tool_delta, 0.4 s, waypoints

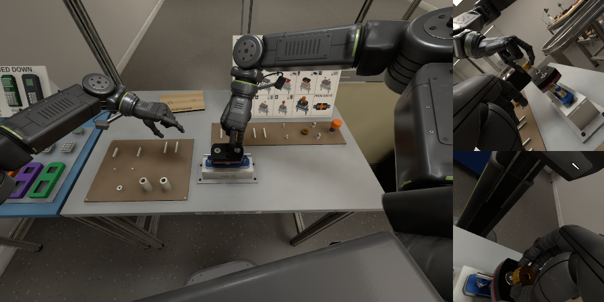R 34 375 318, -1 100 1, -34 0 -94, 19, tips 13 24 104, 20 55 105, 5 56 105, -8 33 49, -17 32 45. L -164 402 363, 43 90 -6, -89 43 12, 46, tips 12 1 103, 13 -79 103, 5 -36 62, -8 -33 55, -18 -32 50. Base. Head -13 53. Camera 535, 0 80 59, 100 0 0

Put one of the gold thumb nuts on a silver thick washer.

R500511505500500477485t501514496i499494498m501493498r500500500l500500500 L500500500500500500499t501499501i500501500m500500500r500500499l500500500 B500500500 E500500
